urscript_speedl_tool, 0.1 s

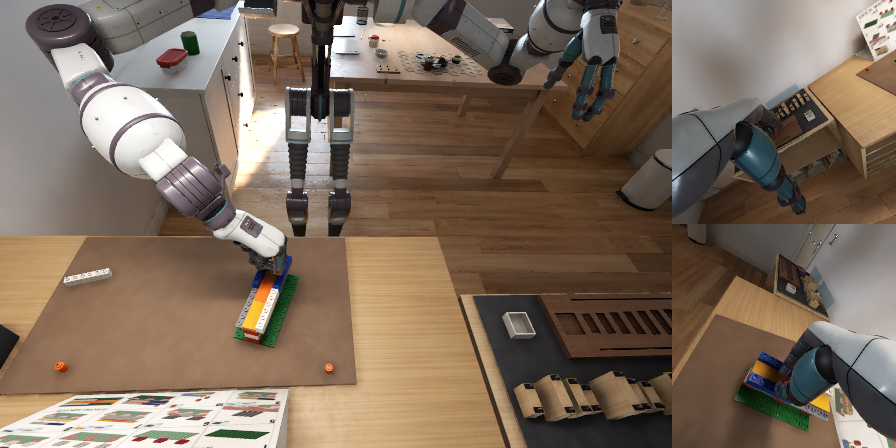R -120 629 426, -1 100 0, 96 1 -28, 2, tips 21 42 153, 24 74 155, 8 55 93. L 552 335 724, 0 100 0, -6 0 100, 119, tips 21 13 152, 30 -130 154, 6 -130 154. Base. Camera 748, 4 74 67, 100 -6 0

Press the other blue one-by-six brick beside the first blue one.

speedl(in_tool([0.001, -0.001, -0.047, 0.00, 0.00, 0.00]), a=5) # right
rq_move(254) # right
set_thumb([-0.008, 0.010, 0.011]) # right
set_index([0.000, 0.000, 0.000]) # right
set_middle([0.000, 0.000, 0.000]) # right
speedl(in_tool([0.000, 0.000, 0.000, 0.00, 0.00, 0.00]), a=5) # left
rq_move(0) # left
set_thumb([0.000, 0.000, 0.000]) # left
set_index([0.000, 0.000, 0.000]) # left
set_middle([0.000, 0.000, 0.000]) # left
set_base([0.000, 0.000, 0.00])
